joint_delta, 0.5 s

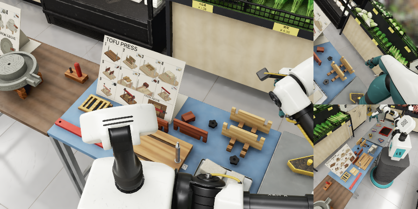R joints 45 97 130 99 -90 40, 346 -373 482, 0 0 -100, 100 0 0, 96, tips 15 -12 123, 24 105 124, 6 106 125, -10 40 66, -22 39 60. Torso joints 357. Base. Camera -345 -157 1228, 63 14 -76, 17 -98 -4

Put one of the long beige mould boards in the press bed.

R492479486471507491500t500500500i499500500m500500500r500499500l501500500 T501 B500500500
